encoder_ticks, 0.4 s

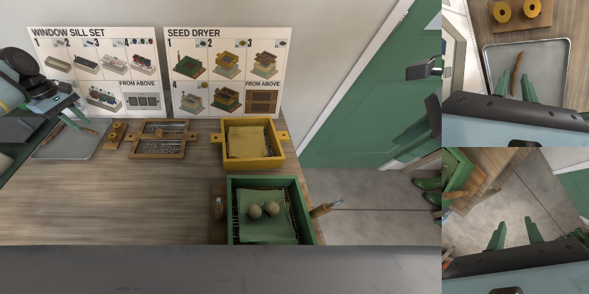R joints 110 76 -58 123 100 -110 -11, 392 -375 187, 0 0 -100, 86 -52 0, 40. L joints 110 49 -75 46 90 -94 -112, 600 500 43, -6 -18 -98, -95 32 0, 26. Torso joints 357. Base. Head 0 54. Camera 205 0 448, 59 0 -81, 0 -100 0
3304,2914,1391,3448,3191,797,1924,40,3299,2611,1193,2576,3076,974,773,26,357,0,0,2048,2049,2662

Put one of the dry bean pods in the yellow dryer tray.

3304,2914,1391,3449,3191,797,1924,40,3273,2604,1198,2563,3074,999,761,25,357,0,0,2048,2048,2662
